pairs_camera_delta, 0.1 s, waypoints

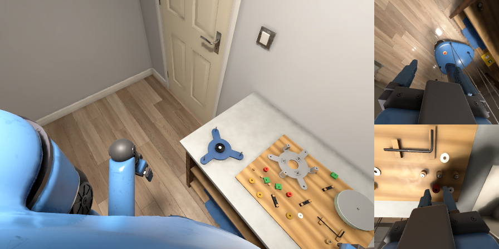R 527 480 632, 0 56 83, 77 52 -36, 32. L -201 204 737, 0 56 83, 95 26 -17, 94. Base. Camera 836, 0 -56 -83

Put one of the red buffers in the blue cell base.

R: position x=+1 y=+0 z=+5 rotation rx=+0.5 ry=+12.3 rz=+18.5 | L: position x=+0 y=-1 z=+0 | base forward=+0 left=+0 turn_left=+0.0
